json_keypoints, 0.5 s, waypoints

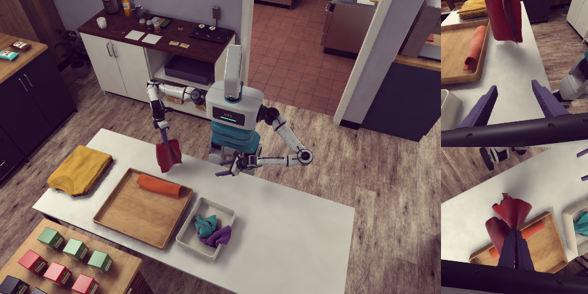R 353 -336 276, 19 19 -96, 55 79 26, 3. L 327 15 132, 4 -77 -64, -100 -5 0, 77. Base. Camera 1375 446 1721, -59 -24 -77, -37 93 -1
{"right": {"points": [330.3, -358.5, 392.1, 346.2, -345.2, 273.4, 359.0, -326.8, 279.4]}, "left": {"points": [322.2, 107.1, 208.6, 278.3, 12.7, 131.9, 374.7, 17.3, 131.7]}, "base": [0.0, 0.0, 0.000]}

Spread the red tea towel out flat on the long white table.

{"right": {"points": [329.9, -359.2, 392.2, 346.8, -344.6, 273.8, 357.8, -328.7, 279.1]}, "base": [-0.1, 0.0, 0.000]}
